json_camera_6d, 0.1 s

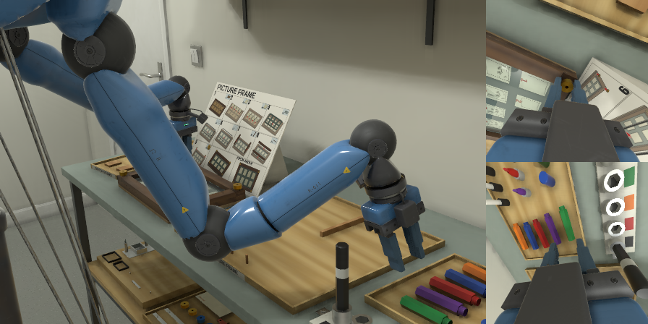R 288 167 1023, 33 90 29, -83 42 -35, 38. L -191 -21 1882, 6 95 31, 67 -27 69, 23. Base. Camera 1470, -5 -95 -31
{"right": {"position": [0.288, 0.167, 1.023], "rotation": [0.443, 0.129, -0.887, -0.833, 0.424, -0.354], "gripper": 0.038}, "left": {"position": [-0.191, -0.021, 1.882], "rotation": [-0.741, -0.170, 0.650, 0.669, -0.268, 0.693], "gripper": 0.023}, "base": [0.000, 0.000, 0.000]}

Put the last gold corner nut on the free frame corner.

{"right": {"position": [0.289, 0.167, 1.023], "rotation": [0.443, 0.129, -0.887, -0.833, 0.424, -0.354], "gripper": 0.038}, "left": {"position": [-0.191, -0.018, 1.882], "rotation": [-0.460, -0.252, 0.851, 0.886, -0.191, 0.422], "gripper": 0.000}, "base": [0.000, 0.000, 0.000]}
